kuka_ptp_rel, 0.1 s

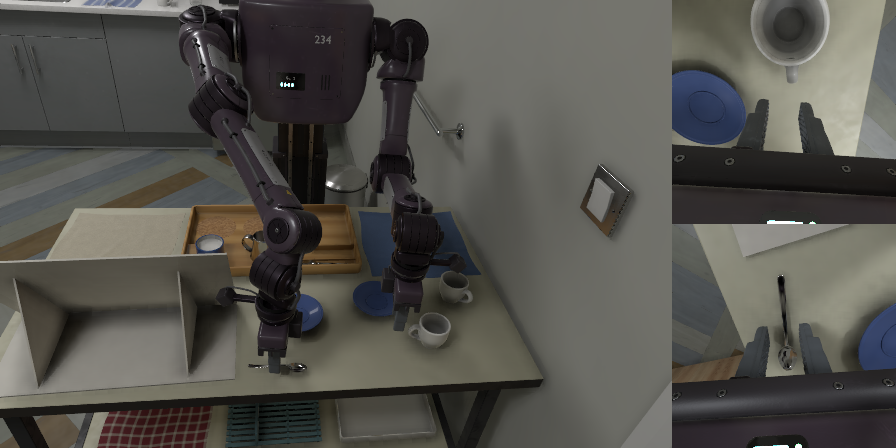R joints 84 -10 -132 28 -62 31 -126, 626 -59 31, -1 0 -100, -99 12 1, 29. L joints 24 -3 -3 83 -4 -107 -89, 562 179 67, 0 0 -100, 99 -13 0, 30. Torso joints 776. Base. Camera 1207 -46 758, -81 11 -58, 8 99 7

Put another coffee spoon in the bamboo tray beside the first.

R: PTP_REL {A1 -0.21, A2 0.09, A3 0.03, A4 0.08, A5 0.20, A6 -0.21, A7 0.07}
